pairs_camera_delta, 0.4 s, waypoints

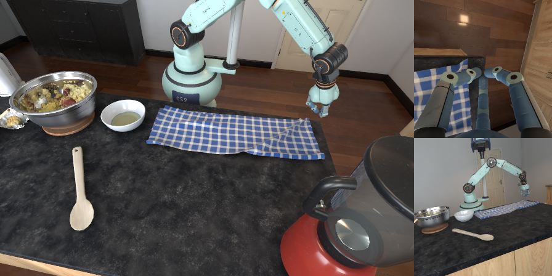R 455 -108 825, 32 53 78, 80 29 -53, 7, tips 0 -12 146, 10 6 146, -9 6 146. Camera 570, 3 -69 -72

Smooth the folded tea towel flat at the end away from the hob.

position x=-41 y=+52 z=-58 rotation rx=-6.4 ry=-10.6 rz=+5.9 grip=+29 thumb thumb_x=+0 thumb_y=-13 thumb_z=+1 index index_x=+13 index_y=+7 index_z=+1 middle middle_x=-14 middle_y=+8 middle_z=+1
